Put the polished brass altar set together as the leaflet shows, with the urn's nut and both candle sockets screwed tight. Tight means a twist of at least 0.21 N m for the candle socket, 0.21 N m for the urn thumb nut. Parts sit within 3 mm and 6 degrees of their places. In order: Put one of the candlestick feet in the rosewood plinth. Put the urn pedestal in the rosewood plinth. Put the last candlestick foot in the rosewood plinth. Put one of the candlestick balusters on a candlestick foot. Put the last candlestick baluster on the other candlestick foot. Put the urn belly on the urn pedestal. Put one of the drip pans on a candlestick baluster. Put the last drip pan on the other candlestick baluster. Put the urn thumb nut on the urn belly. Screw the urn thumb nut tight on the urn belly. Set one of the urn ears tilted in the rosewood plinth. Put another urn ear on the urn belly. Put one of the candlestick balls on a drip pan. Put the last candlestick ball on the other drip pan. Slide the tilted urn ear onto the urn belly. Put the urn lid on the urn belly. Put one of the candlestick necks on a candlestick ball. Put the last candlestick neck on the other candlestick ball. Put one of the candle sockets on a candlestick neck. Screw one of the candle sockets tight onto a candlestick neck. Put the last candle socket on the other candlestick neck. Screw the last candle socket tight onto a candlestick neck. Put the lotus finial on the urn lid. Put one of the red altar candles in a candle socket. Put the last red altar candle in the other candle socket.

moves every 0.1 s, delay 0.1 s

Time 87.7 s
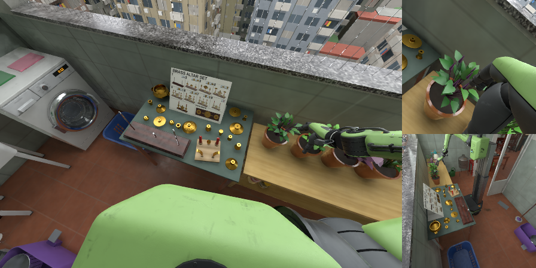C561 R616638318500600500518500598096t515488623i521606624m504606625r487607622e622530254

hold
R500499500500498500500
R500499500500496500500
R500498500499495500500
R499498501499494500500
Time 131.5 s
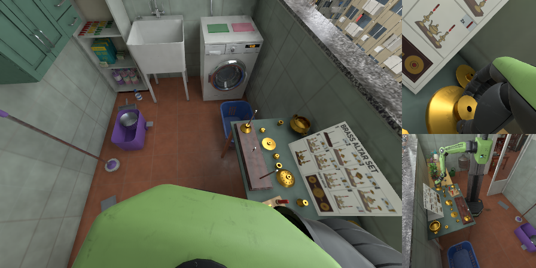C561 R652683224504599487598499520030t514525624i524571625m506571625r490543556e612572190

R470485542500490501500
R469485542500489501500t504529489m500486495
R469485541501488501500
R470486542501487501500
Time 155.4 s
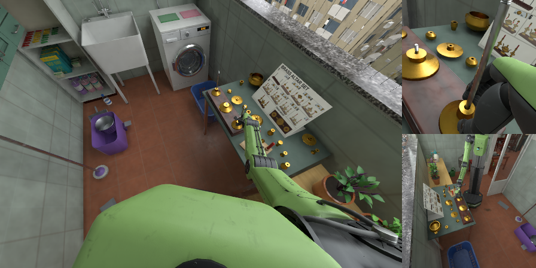C561 R564692377473594523559497581034t514524624i523574625m507573625r490542558e552618279

hold
R500494500t501498500i500499500r500500504
R501486500
R507478496500501500500
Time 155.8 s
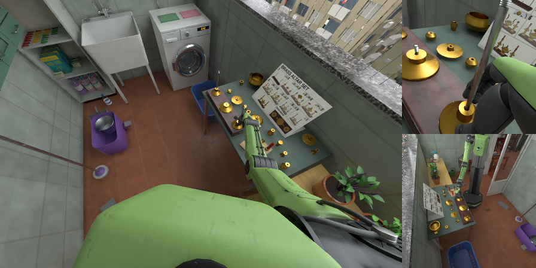C561 R564690377473594523559497581041t515519624i524575625m507575626r490540565e552618279

R516474489500504499500r500500501
R527475480499506499500
R535480473497507498500
R539484468494508498500
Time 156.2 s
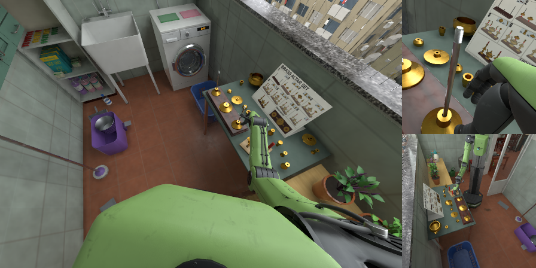C561 R572680371476594524564497577042t515518624i523576625m507575626r490540566e554623271

R540487467492509498500
R540490465491509498500
R538494463491510498500
R537497460493510498500
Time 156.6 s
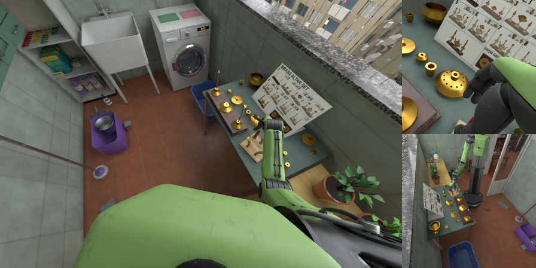C561 R589675357481597516573503568042t515518624i523576625m507575626r490540566e563626261

R536499459494510497500
R535500457495510497500
R534501457495511497500
R533502456496511497500
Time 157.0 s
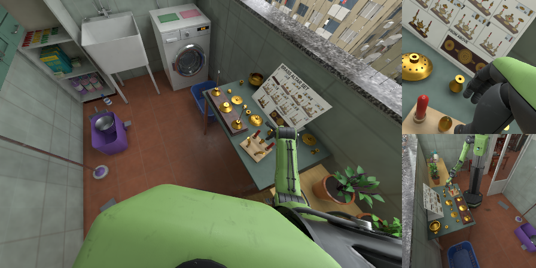C561 R604675339487599511583505556042t515518624i523576625m507575626r490540566e572626249

R532503456496510496500
R531505456495509496500
R531506456495509496500
R529509458495507495500
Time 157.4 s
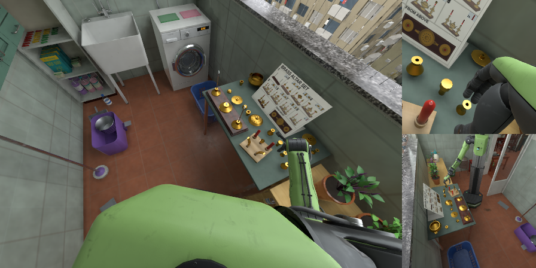C561 R617677321494600506590503543042t515518624i523576625m507575626r490540566e581624235

R526513462496504496500
R520517471497500497500
R512520482498496498500
R506517491499495499500
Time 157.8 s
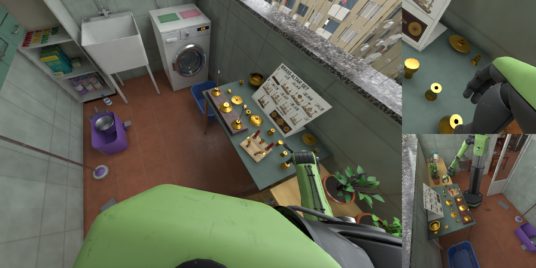C561 R627683306499600501592500540042t515518624i523576625m507575626r490540566e587620225

hold
hold
hold
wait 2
R501500501
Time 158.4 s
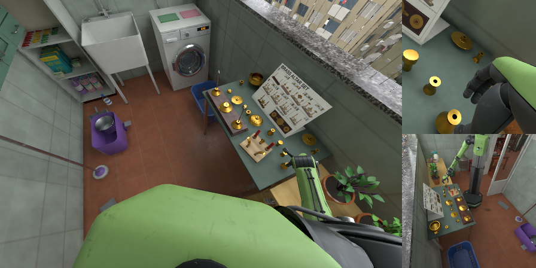C561 R628686305500600501590500543042t515518624i523576625m507575626r490540566e587620223

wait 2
R500500500
hold
R500501500
R500508500500497500500
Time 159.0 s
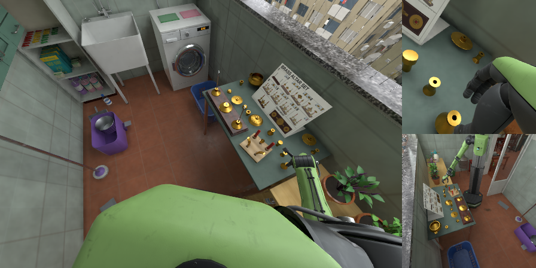C561 R628686305500600501590500543042t515518624i523576625m507575626r490540566e587620224

R499515500500495500500
R499519500500494500500
R499520500500494500500
R500518500500494500500
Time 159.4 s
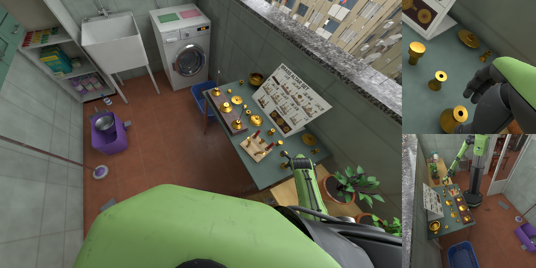C561 R628692305500600500587500549042t515518624i523576625m507575626r490540566e585621225

R500514500500496500500
R500507500500498500500
hold
R500500500
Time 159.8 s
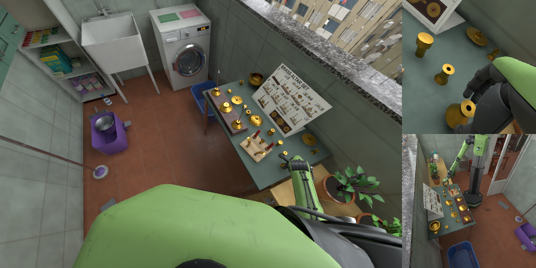C561 R628697305500600500585500553042t515518624i523576625m507575626r490540566e583622226

Rt500504500i500496500m500495500
hold
Rt500504500i500496500m500494499
Rt500504500i500496500m500494499
Ri500496500m500495500
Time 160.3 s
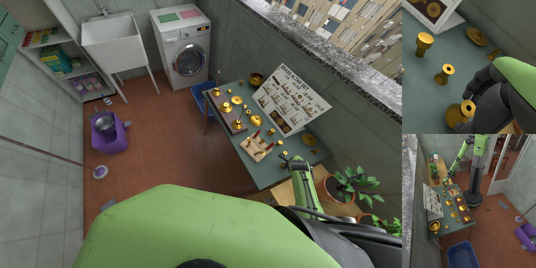C561 R628697305500600500585500553033t515522624i523572625m507570625r490540566e583622226

Rt500503500i500496500m500496500
Rt500503500i500496500m500496500
Rt500504500i500496500m500495500
Ri500496500
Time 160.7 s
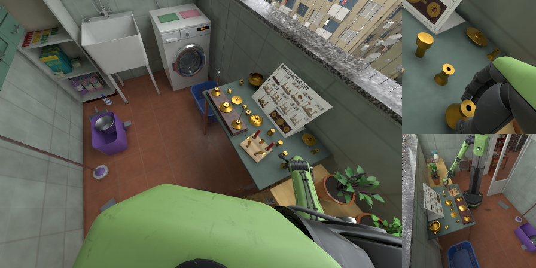C561 R628697305500600500585500553025t515526624i523567625m507564625r490540566e583622226

Rt500504500i500496500m500501500
Rt499504500i500496500
Rt499504500i500496500
Rt500504500i500501500
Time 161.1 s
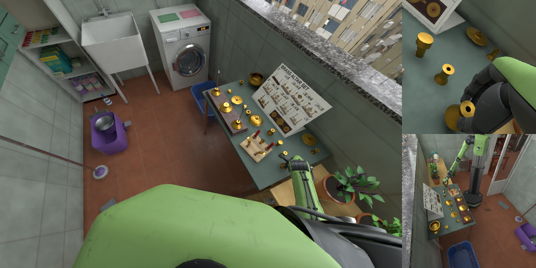C561 R628697305500600500585500553018t515530624i524563626m507564625r490540566e583622226

Rt501504499i500498499m500497499
Rt501509497i499495498m499494498r500500497
Rt501509497i499493498
Rt501508498r500500497
Rt501509497r500500497
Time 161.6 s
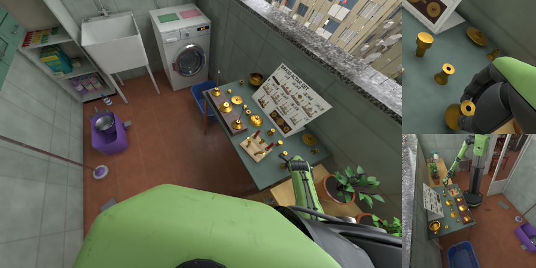C561 R628698305500600500585500553015t515532624i524563625m506562624r490540563e583622226

Rt501511497i499493498m500496499r500500497
hold
Rt501512497i499492498m500495499r500500497
R500499500
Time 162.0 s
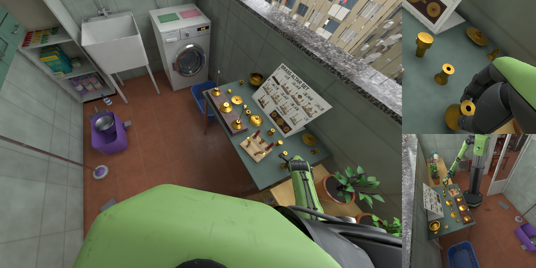C561 R628697305500600500585500553014t515532624i524562625m506561625r490540560e583622226

R499495500500501500500
R499490500500502500500r500501498
R500484500500504500500
R500480500500505500500
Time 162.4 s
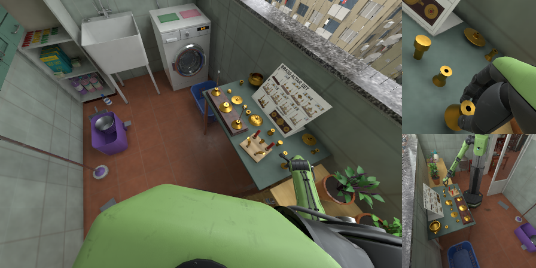C561 R628695305500600500586500551014t515532624i524562625m506561625r490541558e584622225

R499480501500506500500t502514495i498491497m500495497r500501499
R499482500500505500500t502516495i498490497m500494497
R499489500500503500500t502518494i498489497m500493497r500501499
Rt502517494i498489496r500501499
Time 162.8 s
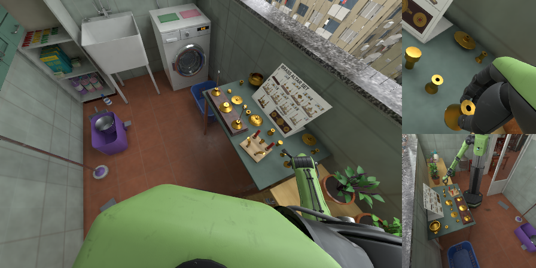C561 R628687305500600500589500545014t515533624i524562625m506561625r490542556e586621224

hold
hold
hold
hold
R497489502500502500500
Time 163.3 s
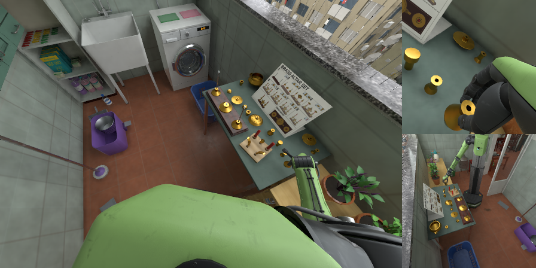C561 R628687305500600500590500544013t515533624i524562625m506561625r490543556e586621224

R494478504500503500500
R486469509500501499500
R478466513499497499500
R471462518499492499500
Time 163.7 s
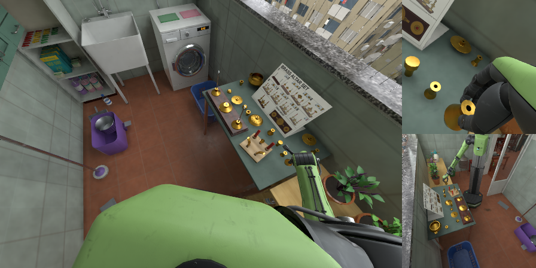C561 R625680307500600500591499542013t515533624i524562625m506561625r490543556e587620223

R467462520500489499500
R464463522501487499500
R464464524501486499500
R463465526500485499500
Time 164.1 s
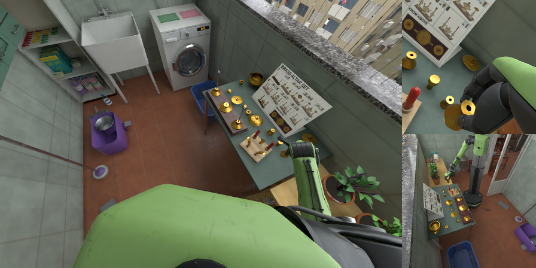C561 R613664314502600500584498555013t515533624i524562625m506561625r490543556e585622226

R463467527500484499500
R463469530501483499500
R464470533501483499500
R466472536500483500500
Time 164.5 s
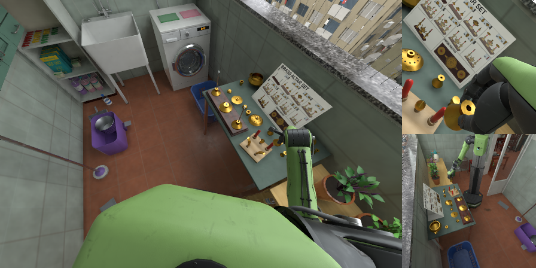C561 R598650326504600502569496573013t515533624i524562625m506561625r490543556e577626236

R468475539500484500500
R470478542500484500500
R471480544500484500500
R471482546500484500500
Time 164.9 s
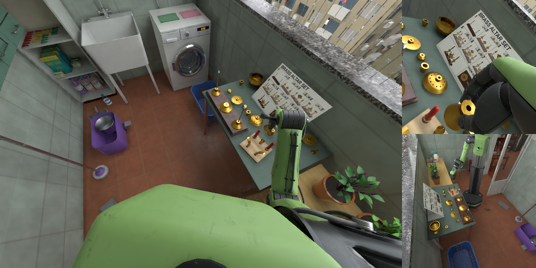C561 R585640342504600503550496587013t515533624i524562625m506561625r490543556e567627254

R472483546500484500500
R472485546501485499500
R472488546501486499500
R474493543501487499500
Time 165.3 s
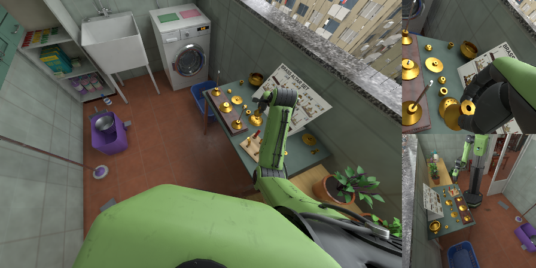C561 R574633361504600503528496596013t515533624i524562625m506561625r490543556e557621273

R477499538501489499500
R483508526501493499500
R490515514501496500500
R496512505
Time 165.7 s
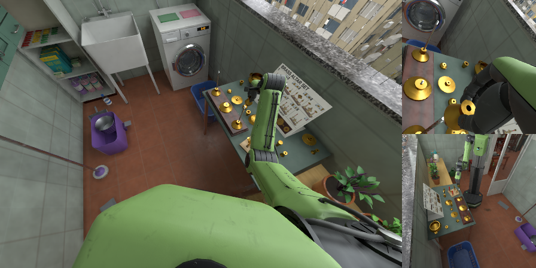C561 R565633377504600504513496599013t515533624i524562625m506561625r490543556e551614284

hold
R500500500501500500500
hold
hold
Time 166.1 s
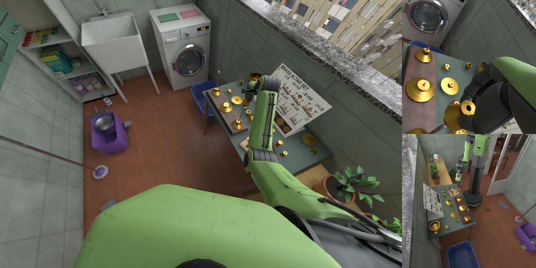C561 R564636378504600505511495599013t515533624i524562625m506561625r490543556e550615284

R500501499500499499500
R500503498500498499500
R500505498
R500504499
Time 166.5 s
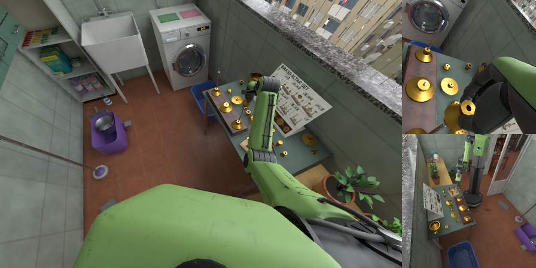C561 R564637378506600505510495599013t515533624i524562625m506561625r490543556e550615284

R500504500500500500500
R500504500
R500505500
R500505499
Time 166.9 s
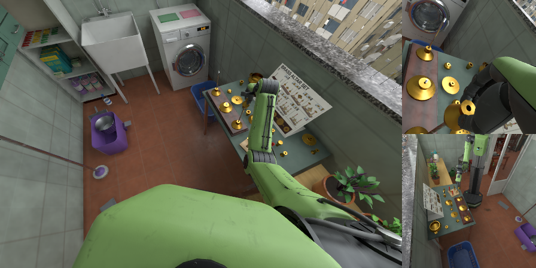C561 R564639378506600505510495599013t515533624i524562625m506561625r490543556e550615283

R500503499
hold
hold
R499507500i498488496m500492496
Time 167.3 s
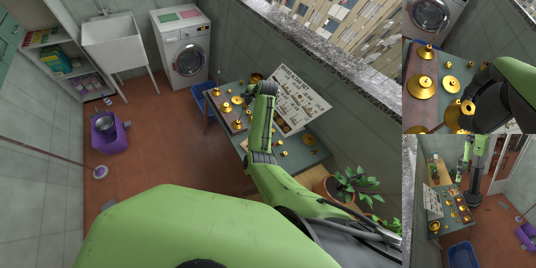C561 R564641378506600505510495599013t515533624i524562625m506561625r490543556e550616283

R499515500
R500517499500504503500
R501513500501508506500
R501511499501510507500
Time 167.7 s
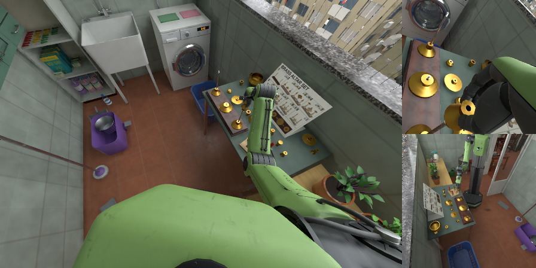C561 R564645378504600505512495599013t515533624i524562625m506561624r490543556e550617282

R500510499502510507500
R500511499502510507500
R500511499502510507500
R500511499502510508500
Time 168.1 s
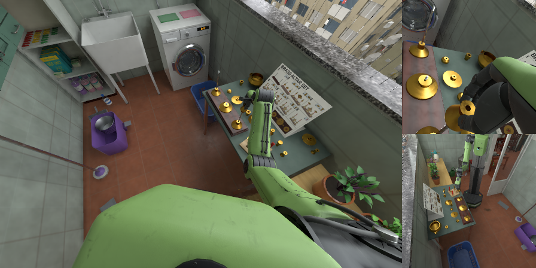C561 R564650378495600507526494596013t515533624i524562625m506561624r490543556e550618280

R499511499503510508500
R499512498503510508500
R499512498503510507500
R499513498504509507500
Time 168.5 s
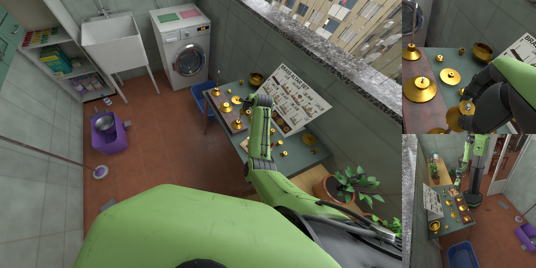C561 R564655378485598512541494591014t515533624i525562625m506561624r490543556e551620277

R499515498504509507500
R499523499502506505500
R498531499501503503500t502516495i496487495m500493498
R498535500
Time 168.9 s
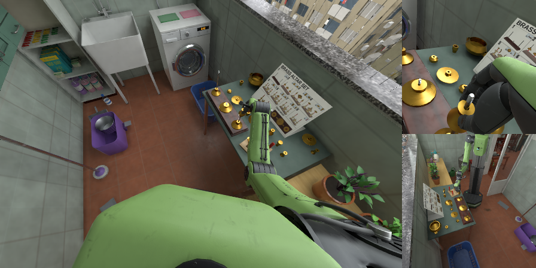C561 R565662378479596519551494586014t515533624i525562626m506561624r490543556e551621274

R498533500
R498526499
R498519499t502513496i499490497m500495499
R498511499t501504499i500497499m500498499
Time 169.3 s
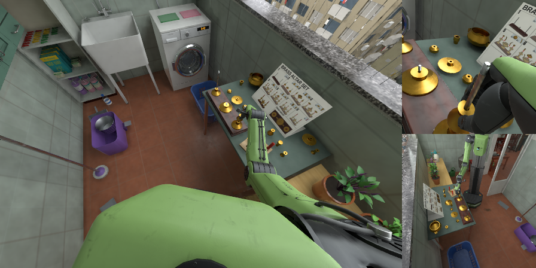C561 R565675378478596520552495585014t515532624i522563625m506561624r490543556e551621275

Rt500499500i500501500m500501500
Rt500498500i500502500m500502500
Rt500496500i500503500m500503500
Rt500495500i500503500m500504500
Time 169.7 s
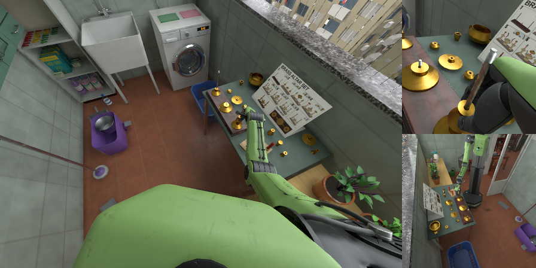C561 R564678377478595520552495585018t515531624i523565626m506562624r490543556e551621275

Rt500490500i500509499m500511500r500498504
Rt500491500i500509499m500509501r500497506
Ri501506499m500507501r500498508
Ri501501500
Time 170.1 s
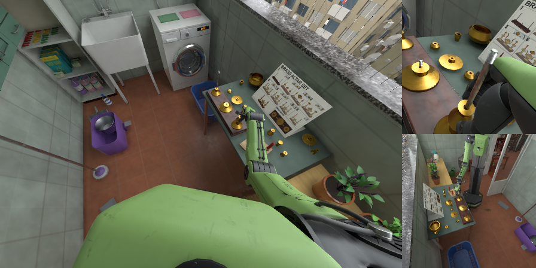C561 R564678378478595520552495585035t515522624i523573625m506572624r490541559e551621275

R500499500r500500504
R500491500r500500503
R501483499t500499500i500501500m500502500
R509479496502502500500
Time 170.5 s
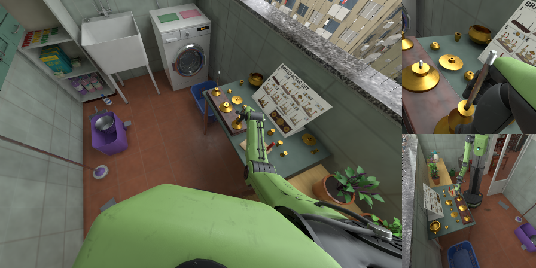C561 R564677377478596520552495585039t515519624i524574625m506574625r490540565e551621275

R518481490504505499500
R528487481505507499500
R534493472505508498500
R535499464502508498500
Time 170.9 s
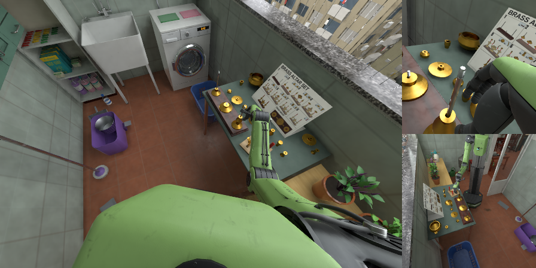C561 R571669374480595525557490581041t515519624i524575625m506576625r490540566e554624268

R533502458499507498500
R530503456497506497500
R529504455497506497500
R528504455497505497500
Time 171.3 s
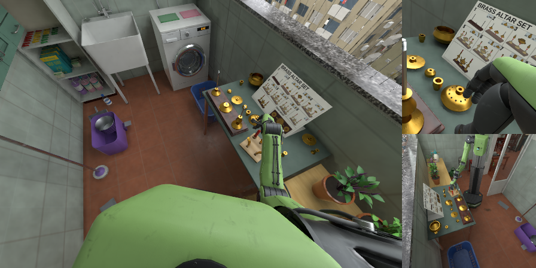C561 R585669357486595527565488575042t515519624i524575625m506576625r490540566e562629252

R528504453497505496500
R526504453496504496500
R525504453496503495500
R525503453495503495500
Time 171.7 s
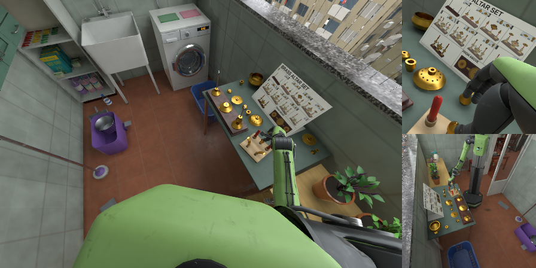C561 R597671338493597524570487571042t515519624i524575625m506576625r490540566e571628235

R524503453494502495500
R523503454494502495500
R522503455494501495500
R519502461494501496500
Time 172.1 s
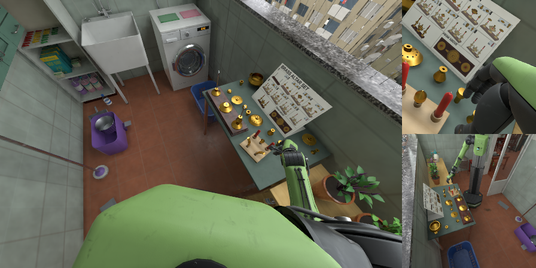C561 R607672317501599517571487569042t515519624i524575625m506576625r490540566e581623218

R515501469495500497500
R508501483497500498500
R503501494
hold
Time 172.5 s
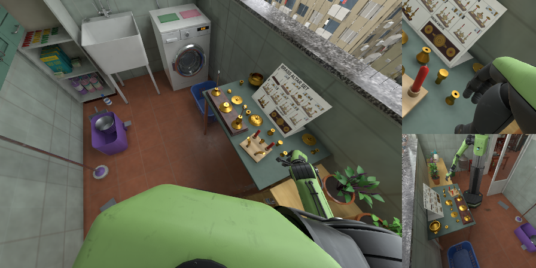C561 R613673304506599511571488570042t515519624i524575625m506576625r490540566e589616209

hold
B500500502
B500500511
B500500524
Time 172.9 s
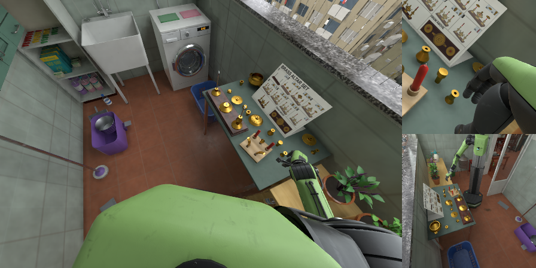C561 R614673304506599510571488570042t515519624i524575625m506576625r490540566e589616208

R499500501 B500500532
B499500527
B501500513
B509500504
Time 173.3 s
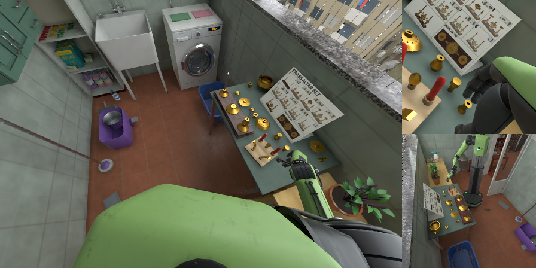C561 R614673304506599510571488570042t515519624i524575625m506576625r490540566e589616208

B522500500
B536500498
B548499496
B557499498
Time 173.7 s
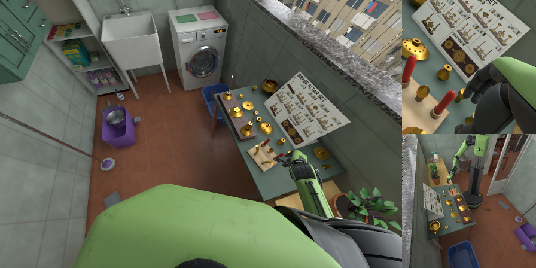C561 R614673305506599511571488570042t515519624i524575625m506576625r490540566e589616210

B562499500
B564499502
B564498503
B561498504
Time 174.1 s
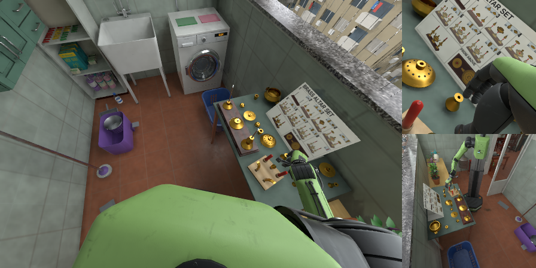C561 R614673304506599510571488570042t515519624i524575625m506576625r490540566e588616208

B555498505
R500499499 B546498506
B534498506
B520498506
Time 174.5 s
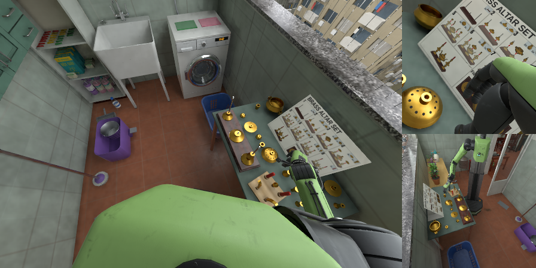C562 R613673304506599510571489570042t515519624i524575625m506576625r490540566e588616207

B508498504
hold
hold
hold
